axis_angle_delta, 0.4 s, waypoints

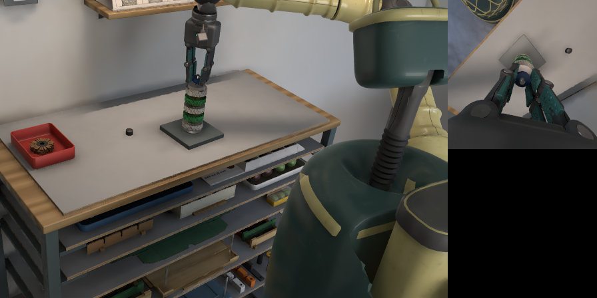R 671 64 190, 0 0 -100, 69 73 0, 25. Camera -475 659 756, 73 -45 -52, -46 -88 12

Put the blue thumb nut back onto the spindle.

position: -0.1 -0.1 -0.1; rotation: 0.00 0.00 -1.00 35.5; gripper: 0.0
